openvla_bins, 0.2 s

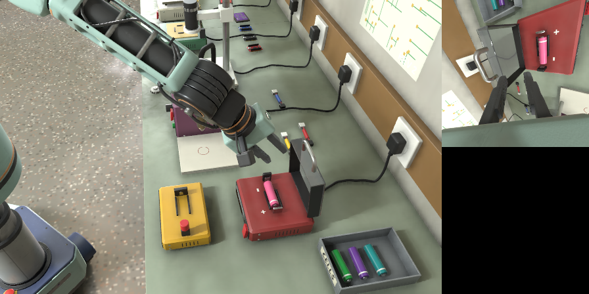R 114 19 730, 62 49 62, -77 53 35, 28. Camera 691, -1 -71 -70

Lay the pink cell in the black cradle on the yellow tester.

123 136 141 125 115 139 88
